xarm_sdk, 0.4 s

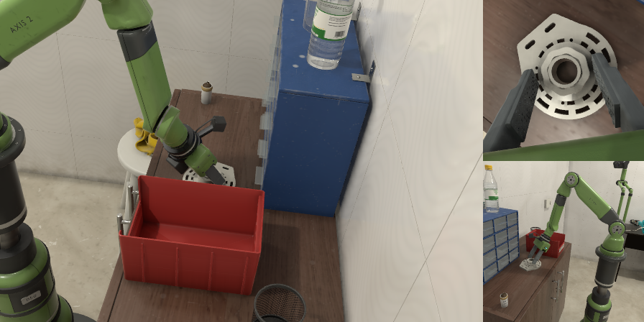R 432 105 32, 36 40 -84, 74 -67 0, 61. Camera 495 -716 776, 0 76 -65, 99 8 10
arm.set_servo_cartesian([431.7, 105.3, 31.6, -179.8, -32.5, 47.8])
arm.set_gripper_position(500)

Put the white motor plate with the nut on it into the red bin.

arm.set_servo_cartesian([432.3, 105.2, 32.4, -180.3, -39.9, 47.8])
